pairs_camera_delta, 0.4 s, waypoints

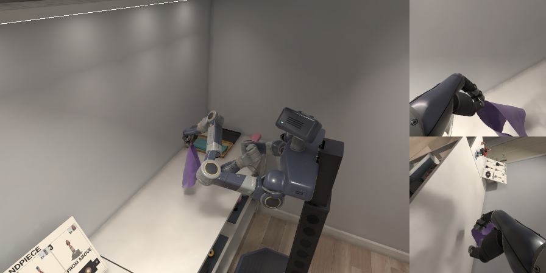R 95 234 1575, -46 41 79, -73 33 -60, 40, tips 15 19 124, 24 74 125, 6 74 125, -10 40 66, -22 39 60. L -85 35 1514, -19 81 55, 92 35 -20, 0, tips 15 -39 125, 24 -50 125, 6 -50 126, -10 -43 56, -22 -42 51. Base. Camera 1179, 2 -86 -51

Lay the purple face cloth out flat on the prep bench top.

R: position x=-30 y=-5 z=+15 rotation rx=+0.3 ry=-7.5 rz=-4.7 grip=-15 thumb thumb_x=+0 thumb_y=+8 thumb_z=+0 index index_x=+0 index_y=-9 index_z=+0 middle middle_x=+0 middle_y=-8 middle_z=+0 ring ring_x=+0 ring_y=-1 ring_z=+0 little little_x=+1 little_y=+1 little_z=-1 | L: position x=+0 y=+0 z=+0 thumb thumb_x=+1 thumb_y=-13 thumb_z=-4 index index_x=-1 index_y=+5 index_z=-2 middle middle_x=-1 middle_y=+7 middle_z=-3 ring ring_x=+0 ring_y=+0 ring_z=+0 little little_x=+1 little_y=+1 little_z=+0 | base forward=+0 left=+0 turn_left=+0.0
